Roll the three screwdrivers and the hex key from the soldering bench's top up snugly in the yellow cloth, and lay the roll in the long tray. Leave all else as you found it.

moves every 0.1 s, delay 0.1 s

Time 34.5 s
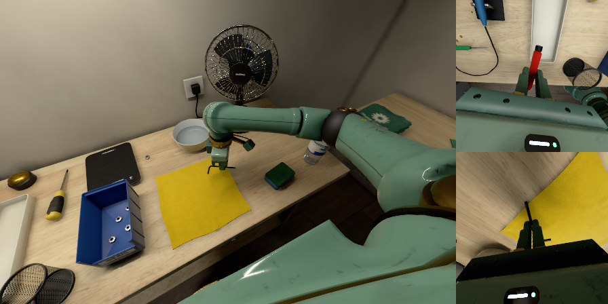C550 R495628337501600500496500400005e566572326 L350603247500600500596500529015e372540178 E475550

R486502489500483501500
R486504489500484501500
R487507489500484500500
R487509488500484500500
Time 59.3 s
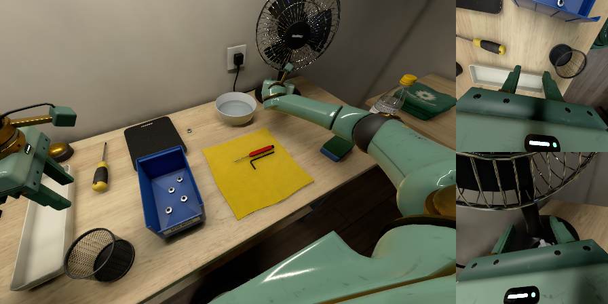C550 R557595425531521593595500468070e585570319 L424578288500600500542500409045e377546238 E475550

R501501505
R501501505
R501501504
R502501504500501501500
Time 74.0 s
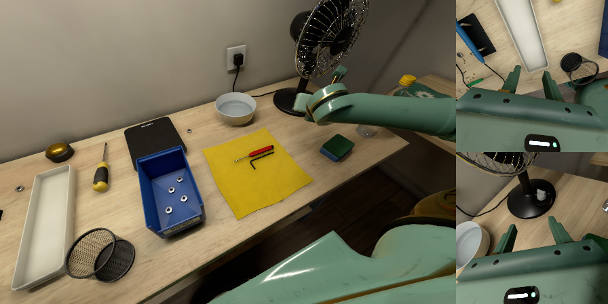C550 R567588371522558578595504470065e620550298 L396576270500600501600500496045e368537204 E475550

R493498489493508503500 L485498488500482500500
R493498488493508503500 L484499488500482500500
R492497489493507503500e489506512 L484500488500482500500
R492498490492507503500 L483500488500482500500
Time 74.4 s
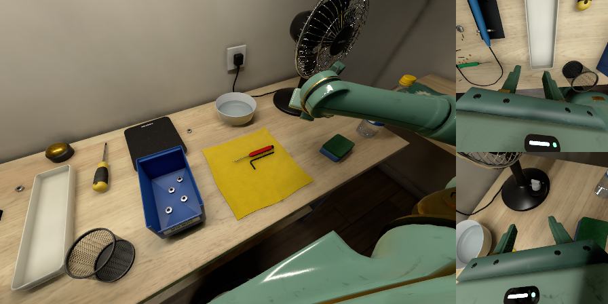C550 R563587366527567569591505459065e615554303 L389576265500600500597500524045e368536197 E475550

R494498491493507503500 L485500490500483500500
R497498494496504502500 L491500494500490500500
hold
hold
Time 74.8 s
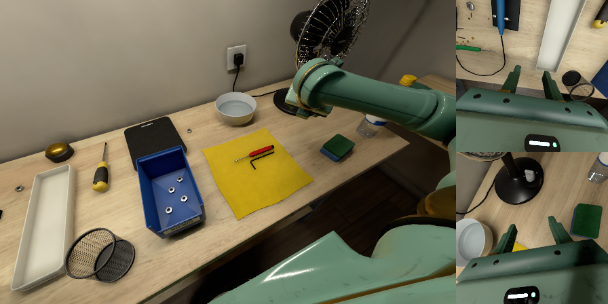C550 R561586362530574561588504452065e613555305 L384576262501600500590499543045e369536192 E475550

R500500500
R499500499499501500500 L499500499500498501500
R497499494497503501500 L494500494500491501500
R495498489494506502500 L488501488500485500500
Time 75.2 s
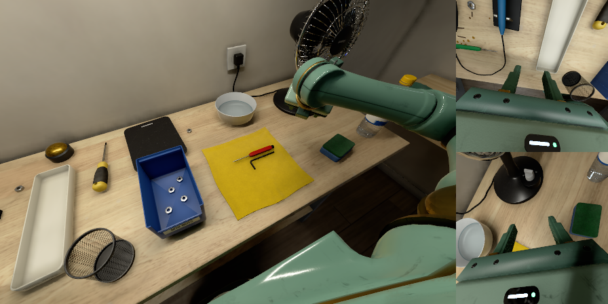C550 R561586362530575559587504451065e612555306 L384576261500600500589500545045e369536191 E475550

R494498487493507503500 L485501485500482500500
R493498488493507503500 L484500486500482500500
R493498489493507503500 L484500487500482500500
R493498489493507503500 L485502487500482500500
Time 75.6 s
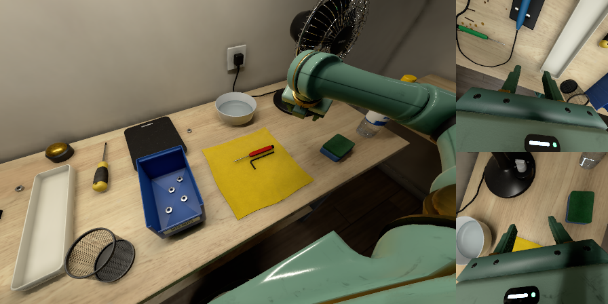C550 R558585357532581548581502442065e608553310 L377576255500600500574500568045e370537184 E475550

R492498487493507504500e494486508 L485503486500482500500
R492498487493507505500 L484503487500482500503
R492497488493507505500 L483503487500482500500
R492497488494506506500e498488504 L484503487500482501500
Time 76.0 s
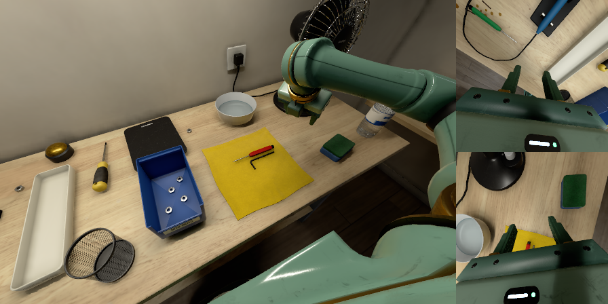C550 R554584352531588536574501433065e606548313 L370577250500600500552500585045e372538178 E475550

R491497488495506507500 L484503487500482501500
R492496488495507507500 L484504487500482500503
R492496489495507506500 L484505487500482500503
R492498489495506506500 L483506486500482500495
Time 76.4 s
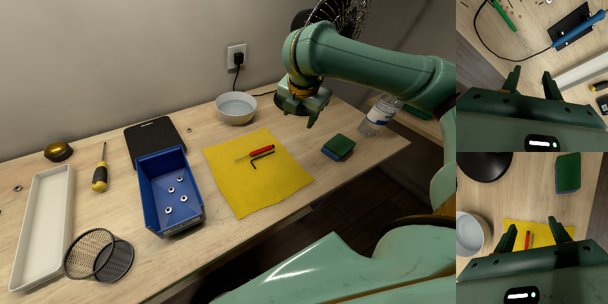C550 R551582346526593526567503426065e605544314 L363578244500600500526500597048e374538173 E475550

R492499489495506507500 L483506487500482500500
R491498489495507507500 L482506488500482501500
R491498489495507507500 L482507490500482501500
R491498489494506506500 L482507491500482500500
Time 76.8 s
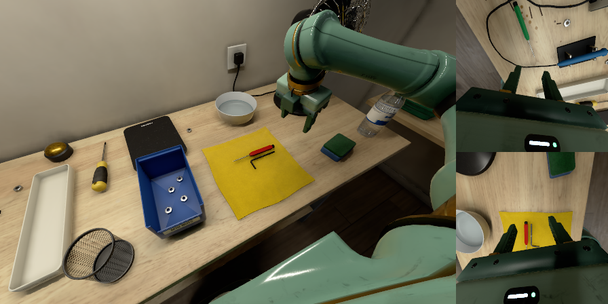C550 R547581341518597517559503419065e605543314 L355581238499600500498500600043e375538170 E475550

R491498489494506506500 L480507490500482500500
R491498489495507507500 L479511488500482500503
R491498489495507507500 L479521488500482500500
R491498489495506506500 L479531489500484501494
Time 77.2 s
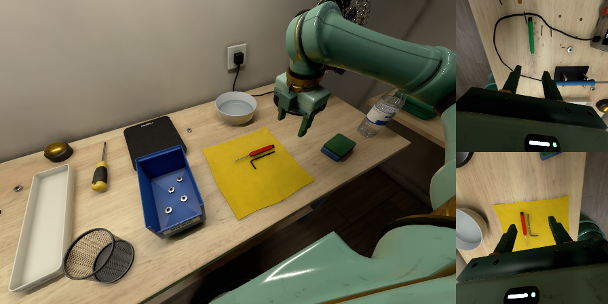C550 R542581337510599508550502413065e606542314 L346586234500600500471500596046e376538168 E475550

R492498491496505505500 L481535490500486501500
R493498492497505505500 L485533491501488501500
R496498494497504504500 L490525494501492501500
R498499496498502503500 L493518497500494501500
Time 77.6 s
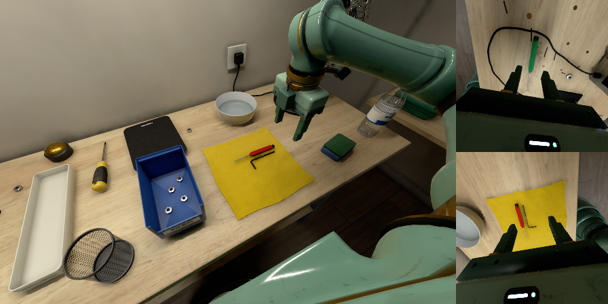C550 R539580333502600502543501410065e606542314 L338601230500600500452500587040e376539169 E475550

L496510499
hold
R500499500
hold
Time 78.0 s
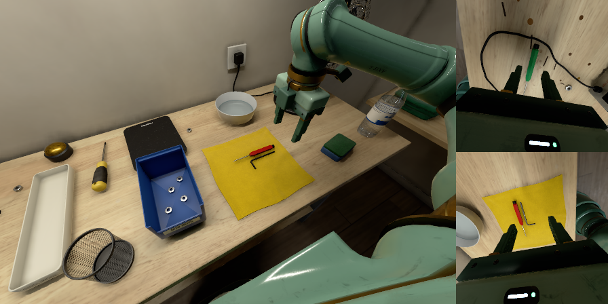C550 R539580332500600500542500409065e606542313 L337605229499600499448500586040e376539169 E475550

hold
hold
L502502501
L504506501501501499500
L505510501
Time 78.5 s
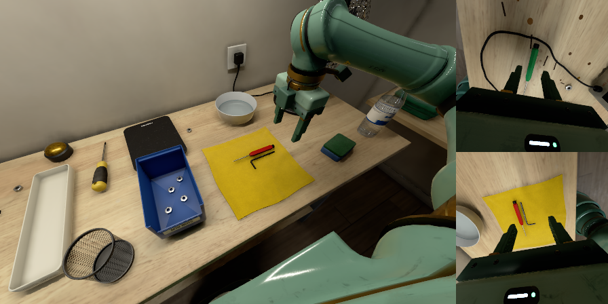C550 R538580332500600500542500409065e606542313 L337605230499600500449500586040e376539169 E475550

L504513500
L503514500500501500500
L502513501
L501511501
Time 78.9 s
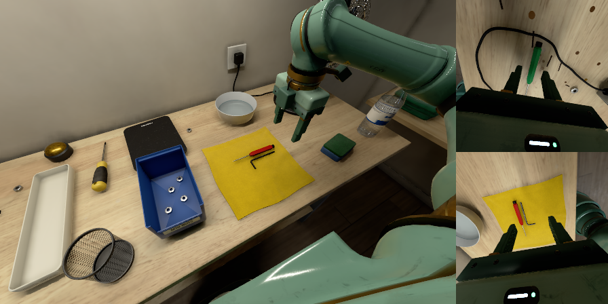C550 R538580332500600500542500409065e606542313 L339611230500600500450500587040e375540170 E475550

L500508501
hold
L500500500
hold
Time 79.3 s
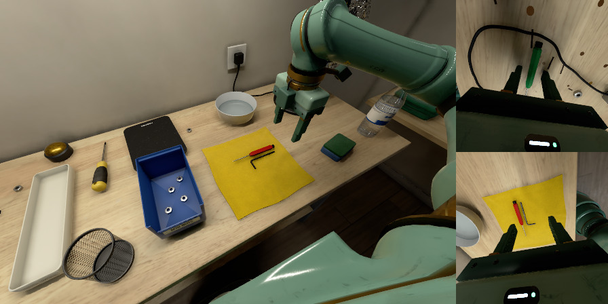C550 R538580332500600500542500409065e606542313 L339614230500600500450500587040e375540171 E475550

hold
L500500499500500500492
hold
L500499500500500500492
L501499500
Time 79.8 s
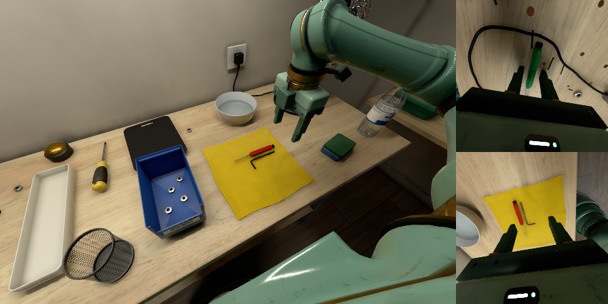C550 R538580332500600500542500409065e606542313 L339614230500600500450500587024e375540171 E475550

L501500500500500500492
hold
L500500500500500500493
hold
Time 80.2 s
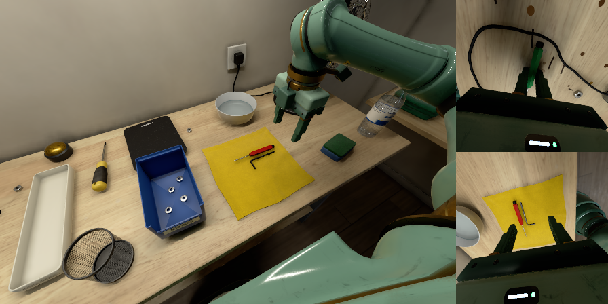C550 R538580332500600500542500409065e606542313 L339614230500600500450500587015e375540171 E475550

hold
hold
L500499499500500500494
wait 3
L502494501
L504487503
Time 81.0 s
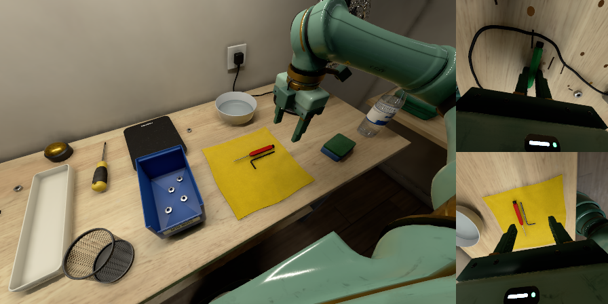C550 R538580332500600500542500409065e606542313 L339613231500600500450500587015e375540170 E475550

L506480503
L508475502
L509474502
L508476503
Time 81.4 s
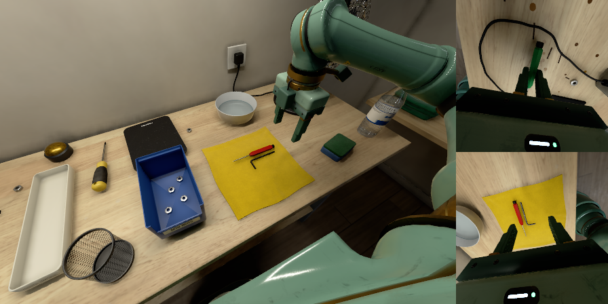C550 R538580332500600500542500409065e606542313 L342603232500600500450499587015e376538168 E475550

L505481502
L503487501
L502493501
L501498500
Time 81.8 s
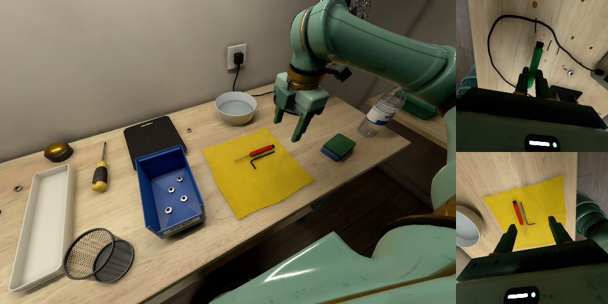C550 R538580332500600500542500409065e606542313 L344597233500600500450500587015e376538168 E475550

hold
hold
R501499499 L500499500
R501495499e501494498 L499494501501500500500e500493500
R501487499e501485497 L500486501e500482500
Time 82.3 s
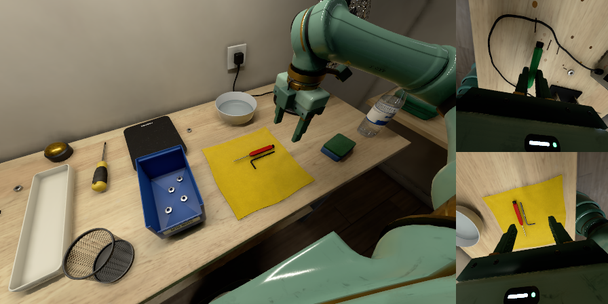C550 R539580333500600500542500409065e606542313 L344597233500600501450500587015e376538168 E475550

R501480499e501477496 L500479499e500474500
R501475499e501472496 L500475498e500472500
R500472499e500471497 L500472500e500473500
R500471500e499472497 L501471501e500475500
